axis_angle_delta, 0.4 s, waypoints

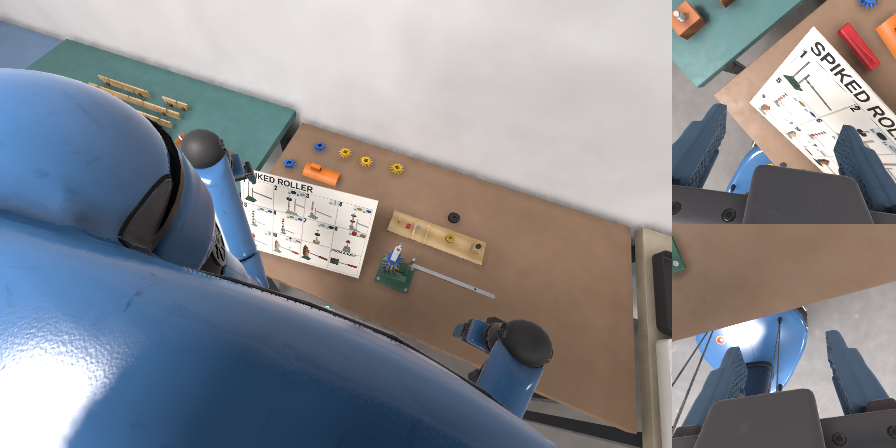R 314 -212 997, 13 1 -99, 5 -100 0, 70. L 322 488 1118, 22 26 -94, 75 -66 0, 94. Base. Camera 84 33 1748, 39 23 -89, 51 -86 0

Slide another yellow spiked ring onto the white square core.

right position: 0.0 0.0 0.0
left position: 0.0 -0.1 0.0
base: 1.6 5.6 -13.8
